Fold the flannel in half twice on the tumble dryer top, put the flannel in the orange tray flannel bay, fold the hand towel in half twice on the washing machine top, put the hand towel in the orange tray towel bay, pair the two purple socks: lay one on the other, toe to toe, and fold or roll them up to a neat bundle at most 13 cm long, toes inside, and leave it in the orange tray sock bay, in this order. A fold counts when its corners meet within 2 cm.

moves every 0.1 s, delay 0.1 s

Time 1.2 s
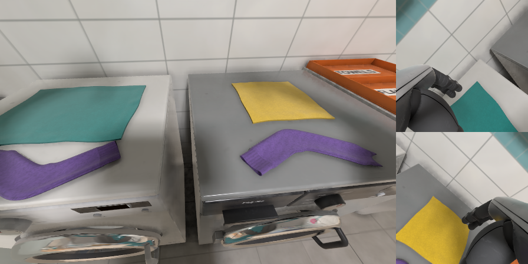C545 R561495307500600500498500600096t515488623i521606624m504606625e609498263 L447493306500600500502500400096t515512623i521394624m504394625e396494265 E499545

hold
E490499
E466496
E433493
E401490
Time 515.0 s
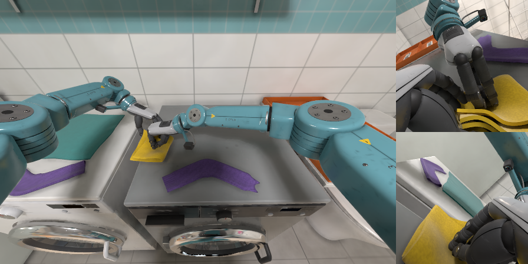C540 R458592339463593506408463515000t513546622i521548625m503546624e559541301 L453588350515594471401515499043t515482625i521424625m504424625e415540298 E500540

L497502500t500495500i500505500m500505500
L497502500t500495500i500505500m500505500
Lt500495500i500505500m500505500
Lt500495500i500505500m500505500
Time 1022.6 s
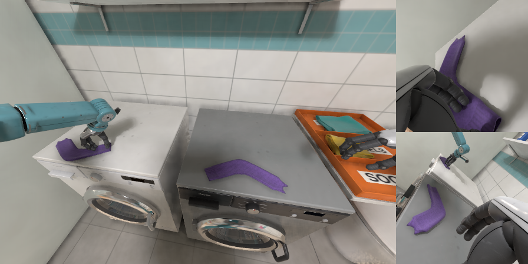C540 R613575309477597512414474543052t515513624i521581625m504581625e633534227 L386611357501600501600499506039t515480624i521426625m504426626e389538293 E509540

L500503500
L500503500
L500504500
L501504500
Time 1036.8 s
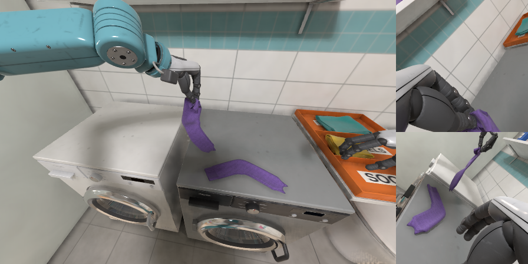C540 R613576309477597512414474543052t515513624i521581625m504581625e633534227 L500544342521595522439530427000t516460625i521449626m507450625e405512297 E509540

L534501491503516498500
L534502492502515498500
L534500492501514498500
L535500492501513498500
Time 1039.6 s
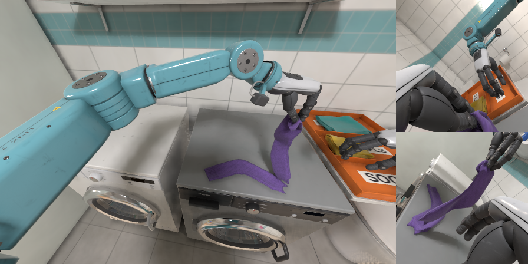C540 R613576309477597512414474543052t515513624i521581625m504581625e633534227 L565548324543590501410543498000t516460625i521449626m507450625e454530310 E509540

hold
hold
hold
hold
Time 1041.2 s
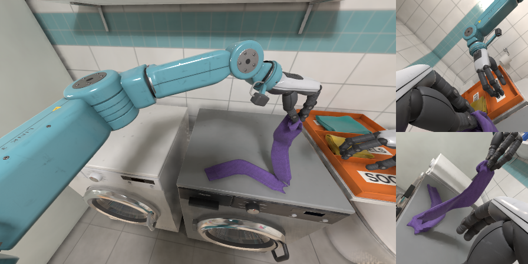C540 R613576309477597512414474543052t515513624i521581625m504581625e633534227 L565548324543590501410543498000t516460625i521449626m507450625e454530310 E509540

L501500501500501500500
L502500502500502500500
L503500503500503500500
L504500504500503501500
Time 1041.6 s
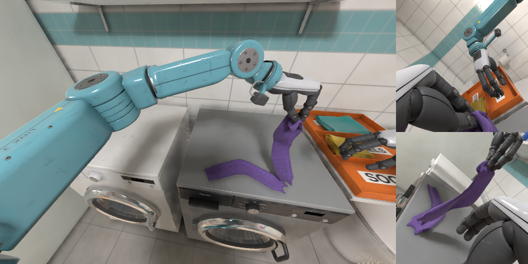C540 R613576309477597512414474543052t515513624i521581625m504581625e633534227 L566548324543590500410543500000t516460625i521449626m507450625e456531309 E509540

L505501505500504501500e511501497
L506501506500506500500
L505501507500506500500e514502496
L505501506500507500500
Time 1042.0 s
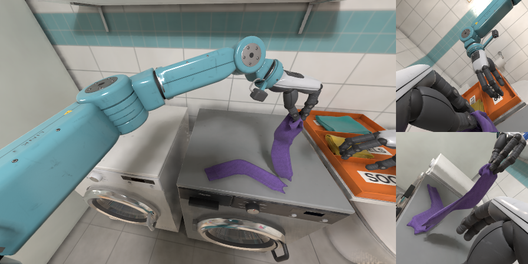C540 R613576309477597512414474543052t515513624i521581625m504581625e633534228 L568549327542591497410542506000t516460625i521449626m507450625e462532308 E509540

L505501505500509500500e519499493
L505503505500510500500
L502504504500508500500e517498493
L499505501500506500500
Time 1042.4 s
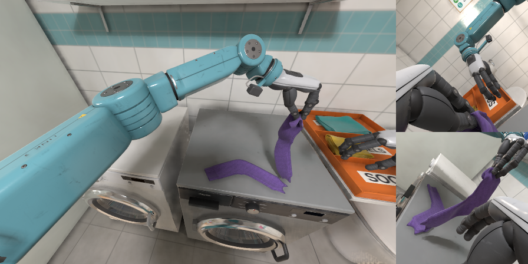C540 R613576309477597512414474543052t515513624i521581625m504581625e633534228 L570550329541591491411542518000t516460625i521449626m507450625e470532305 E509540

L497505501
L496506500e495500503
L495506500
L495506501
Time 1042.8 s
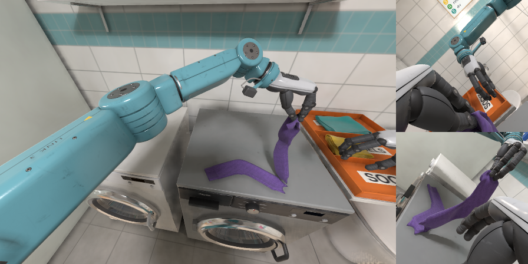C540 R613576309477597512414474543052t515513624i521581625m504581625e633534228 L569552329541591490412542521000t516460625i521449626m507450625e468533306 E509540

L495506500
L495506500
L495506500
L494505500
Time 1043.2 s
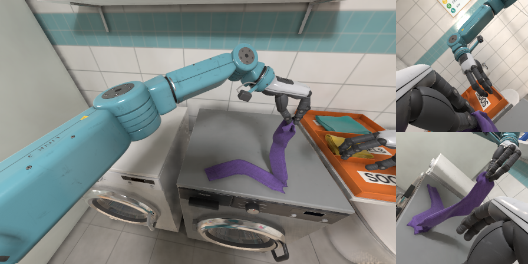C540 R613576309477597512414474543052t515513624i521581625m504581625e633534227 L566555329541591490412542521000t516460625i521449626m507450625e465534307 E509540

L494504500500499500500
L494504500
L494504500
L493504500500499500500
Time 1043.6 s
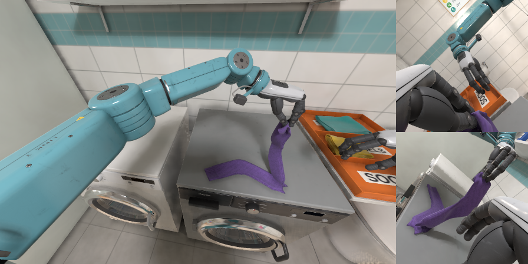C540 R613576309477597512414474543052t515513624i521581625m504581625e633534228 L564556329541591491412542520000t516460625i521449626m507450625e461536309 E509540

L493504499
L493504500
L494504500
L493505501
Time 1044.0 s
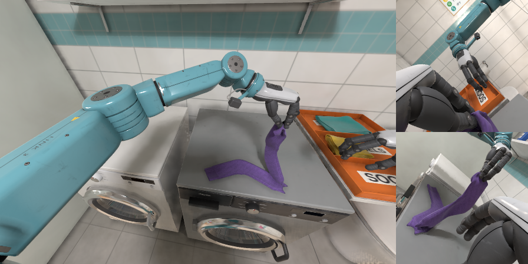C540 R613576309477597512414474543052t515513624i521581625m504581625e633534228 L561558329541591491411542519000t516460625i521449626m507450625e457537310 E509540

L494504500500499500500
L495503500
L496502500
L497501500
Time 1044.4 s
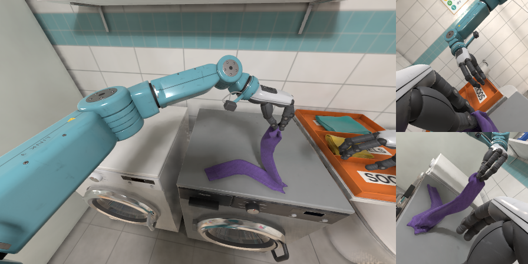C540 R613576309477597512414474543052t515513624i521581625m504581625e633534228 L559560329541591492411542518000t516460625i521449626m507450625e454538311 E509540

hold
hold
L500500500
hold
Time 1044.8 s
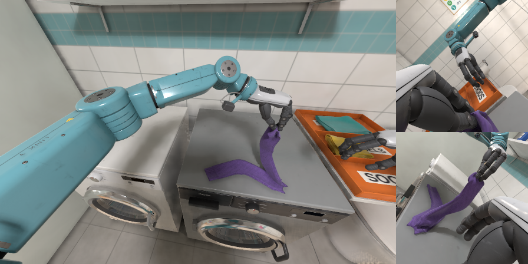C540 R613576309477597512414474543052t515513624i521581625m504581625e633534228 L558560329541591492411542518000t516460625i521449626m507450625e454538311 E509540

hold
hold
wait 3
L501498500
L503496500
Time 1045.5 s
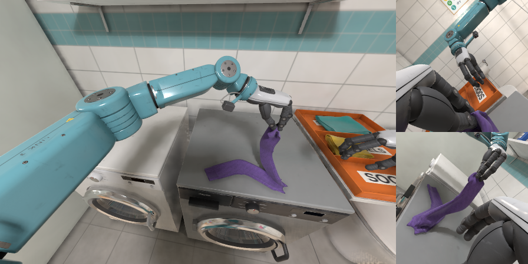C540 R613576309477597512414474543052t515513624i521581625m504581625e633534227 L558560329541591492411542518000t516460625i521449626m507450625e454538311 E509540

L504495499
L504495499500501499500
L504494499
L505494499
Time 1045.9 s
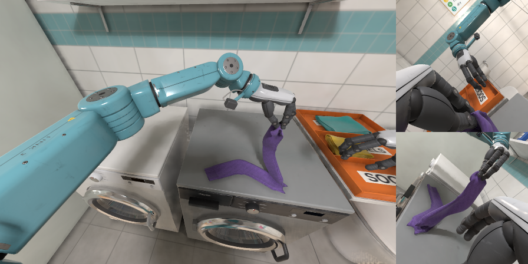C540 R613576309477597512414474543052t515513624i521581625m504581625e633534227 L560557329542590491412543519000t516460625i521449626m507450625e456537310 E509540

L505494498
L506494498500501499500
L506494498
L506495499499501499500
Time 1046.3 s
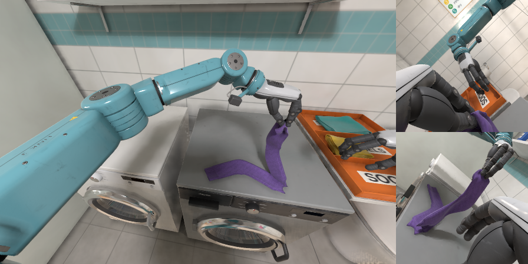C540 R613576309477597512414474543052t515513624i521581625m504581625e633534227 L562555328543590491412544520000t516460625i521449626m507450625e459536309 E509540

L506495499e506495498
L506495498500501499500
L505495499
L505495498500501499500e505495498
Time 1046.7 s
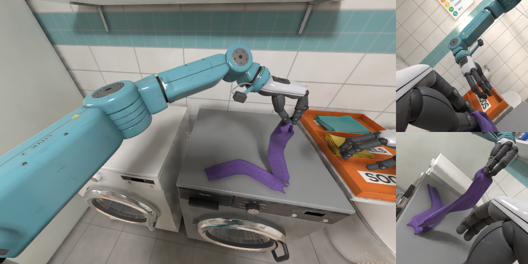C540 R613575309477597512414474543052t515513624i521581625m504581625e633534227 L565552327544589490413545521000t516460625i521449626m507450625e461534308 E509540

L506496497
L507497498500500499500
L507497498
L506497497500500499500
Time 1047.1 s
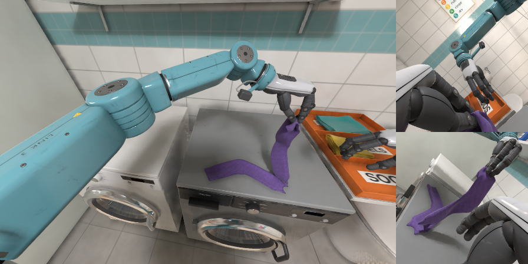C540 R613575309477597512414474543052t515513624i521581625m504581625e633534227 L568551326544589489414546521000t516460625i521449626m507450625e464532307 E509540

L506497496
L506497495500500499500
L506497495
L506498495500500498500
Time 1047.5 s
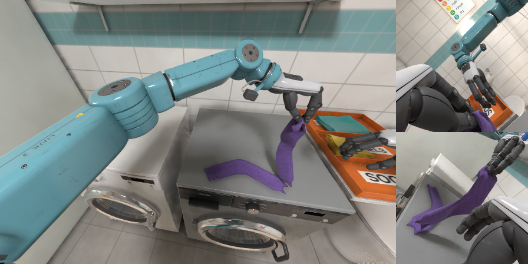C540 R613575309477597512414474543052t515513624i521581625m504581625e633534227 L570549324545588489414547521000t516460625i521449626m507450625e466532307 E509540

L506499495499500498500
L505501495499500498500
L504503496
L501505497500500499500
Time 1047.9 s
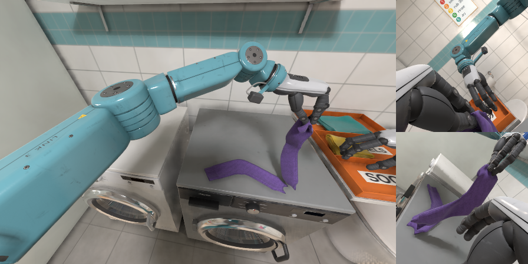C540 R613575309477597512414474543052t515513624i521581625m504581625e633534227 L572550322548587489415549520000t516460625i521449626m507450625e466533307 E509540

L499506498
L496506500500500499500
L494505501
L493505502
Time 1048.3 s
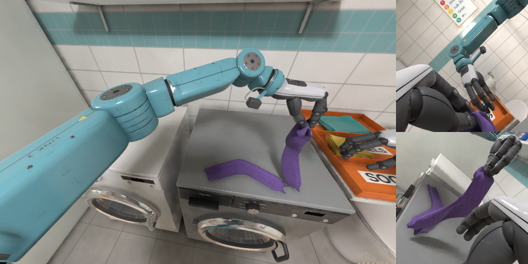C540 R613575309477597512414474543052t515513624i521581625m504581625e633534227 L571552322549587489416550520000t516460625i521449626m507450625e464535308 E509540

L493504501
L492504501
L492504501500499501500
L493505501500498501500
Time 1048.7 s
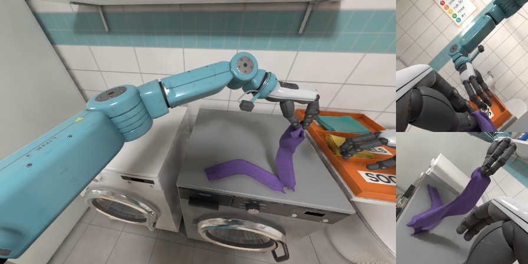C540 R613575309477597512414474543052t515513624i521581625m504581625e633534227 L568554322548587489415550520000t516460625i521449626m507450625e460536309 E509540

L494504501500498501500
L493504501
L493503501500499501500
L493503501500499501500
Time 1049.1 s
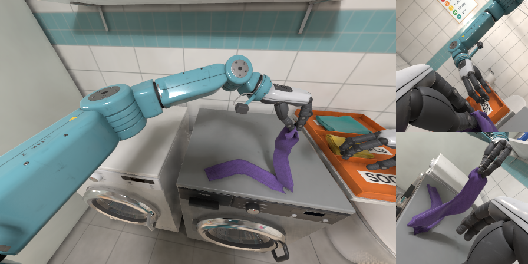C540 R613575309477597512414474543052t515513624i521581625m504581625e633534227 L565555323548587490414549518000t516460625i521449626m507450625e456536310 E509540

L493503501500499501500
L493503501
L493503501500499500500
L493504501
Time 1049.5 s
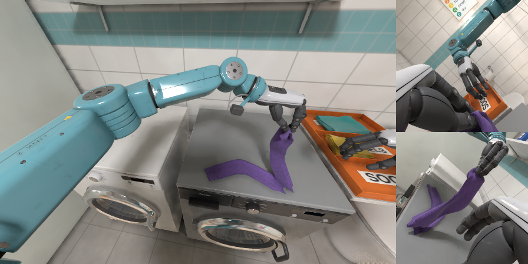C540 R613575309477597512414474543052t515513624i521581625m504581625e633534227 L562557323547588491414548517000t516460625i521449626m507450625e453536311 E509540

L493504501500499501500
L494504501500499501500
L495503501
L496502500500499500500
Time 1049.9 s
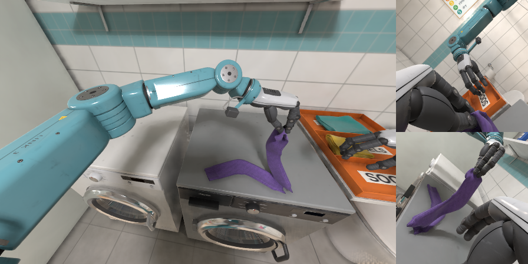C540 R613575309477597512414474543052t515513624i521581625m504581625e633534227 L559558324546588492413547515000t516460625i521449626m507450625e450537311 E509540

L498501500
L499500501
hold
hold
hold
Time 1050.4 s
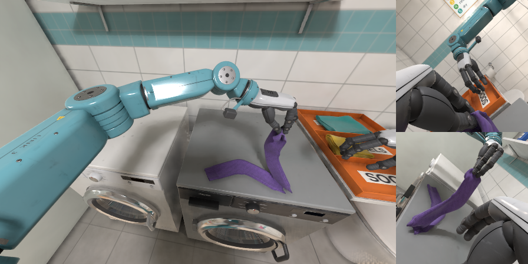C540 R613575309477597512414474543052t515513624i521581625m504581625e633534227 L559559324547588492413547515000t516460625i521449626m507450625e449537311 E509540

hold
L498501500
L496503501
L495504502500499501500
L494505502
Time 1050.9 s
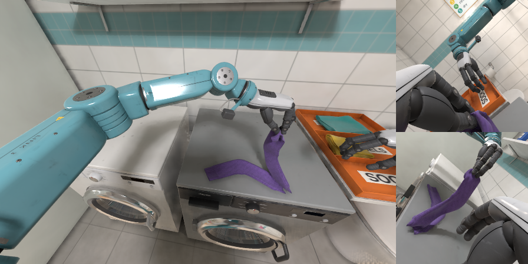C540 R613575309477597512414474543052t515513624i521581625m504581625e633534227 L557560324546588492413547514000t516460625i521449626m507450625e448537312 E509540

L492507502
L491510502500499501500
L490510502
L490510502
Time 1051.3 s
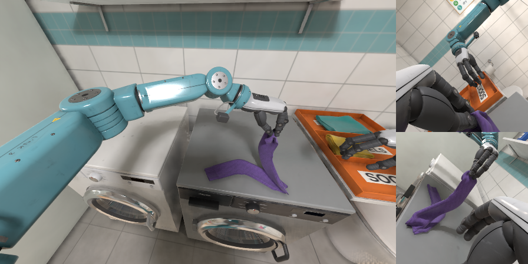C540 R613575309477597512414474543052t515513624i521581625m504581625e633534227 L554563325545589493412546513000t516460625i521449626m507450625e444539312 E509540

L490510502500499501500e490501500
L491510502
L491509502500499501500
L491510502500499501500
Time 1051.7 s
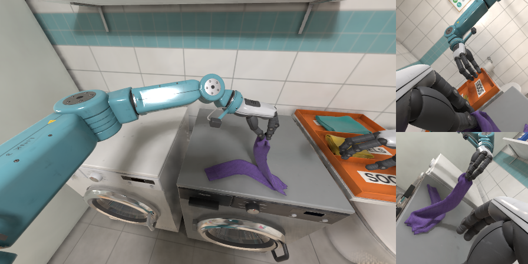C540 R613576309477597512414474543052t515513624i521581625m504581625e633534228 L550568326544589494411545512000t516460625i521449626m507450625e440541312 E509540

L491509502500498501500
L491509501500498501500
L491509501
L491510501500499501500
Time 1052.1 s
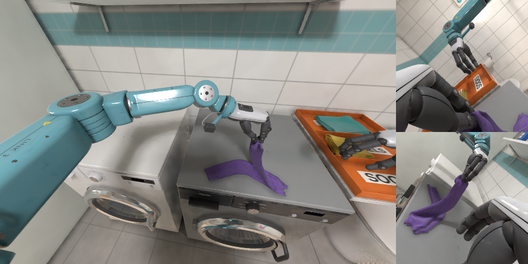C540 R613576309477597512414474543052t515513624i521581625m504581625e633534227 L546572327543590495411544510000t516460625i521449626m507450625e436542312 E509540

L492510501500498501500
L492510501501498501500
L492510501500499501500
L492510501500499501500e493499500
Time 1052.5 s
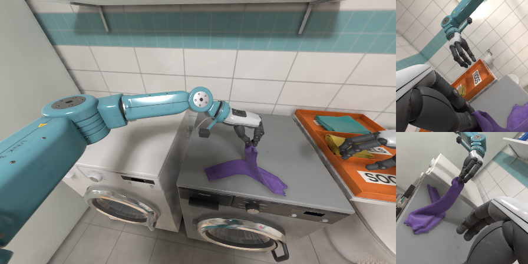C540 R613576309477597512414474543052t515513624i521581625m504581625e633534227 L542576327542591496410542508000t516460625i521449626m507450625e432543312 E509540

L492510500500499502500
L492510500500499502500
L492511500500499501500
L492512500500498501500
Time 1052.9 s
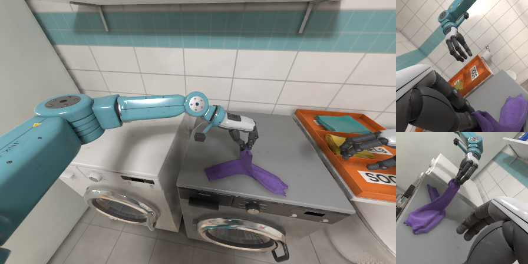C540 R613575309477597512414474543052t515513624i521581625m504581625e633534227 L539580327540591497409541506000t516460625i521449626m507450625e429543312 E509540

L492511501500498502500
L493511500
L493511500500499501500
L493511500500499501500
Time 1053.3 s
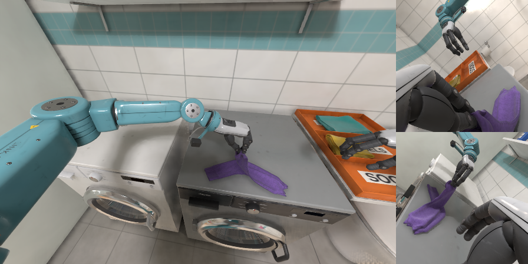C540 R613575309477597512414474543052t515513624i521581625m504581625e633534227 L536585327539592498408539504000t516460625i521449626m507450625e427544311 E509540

L494509500501499501500
L495509499500499501500
L496507500500499501500
L497505500500499501500
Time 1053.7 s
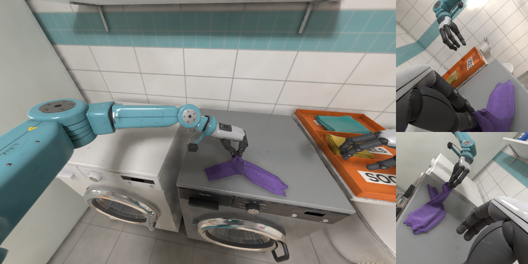C540 R613575309477597512414474543052t515513624i521581625m504581625e633534227 L533589327538593499407538503000t516460625i521449626m507450625e425545311 E509540

L498502500
hold
hold
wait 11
L502498500
